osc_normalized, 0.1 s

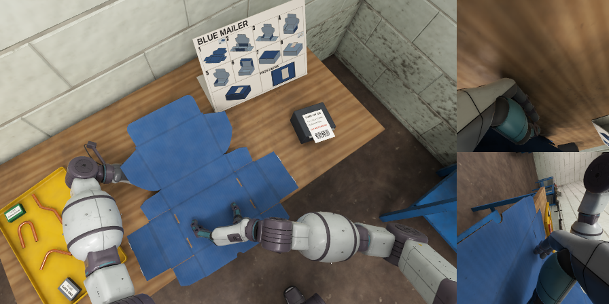R 594 37 19, 71 -3 -70, 9 100 4, 119, tips 20 -12 151, 30 130 154, 6 130 155. L 852 93 60, -23 -97 0, 23 -5 97, 4, tips 21 -46 153, 30 -70 154, 6 -70 155. Base. Camera 483 57 978, 28 -18 -94, -56 -83 0

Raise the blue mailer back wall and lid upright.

[0.000, 0.000, 0.000, 0.000, 0.000, 0.000, -0.97, 0.000, 0.000, 0.000, 0.000, 0.000, 0.000, 0.000, 0.000, 0.000, -0.049, -0.030, -0.003, 0.004, 0.005, -0.042, 0.93, 0.000, 0.000, 0.000, 0.000, 0.000, 0.000, 0.000, 0.000, 0.000, 0.000, 0.000, 0.000]
